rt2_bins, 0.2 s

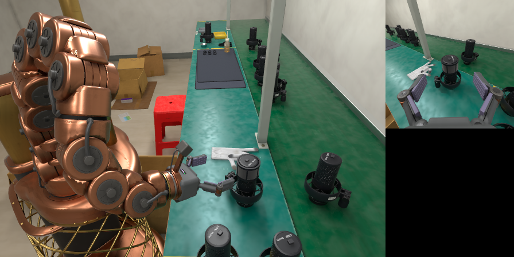R 445 258 943, 15 96 -24, 99 -15 0, 96. Camera 763 -86 1387, -63 54 -56, 67 74 -5

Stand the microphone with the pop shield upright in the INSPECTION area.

1 128 128 128 128 128 128 0
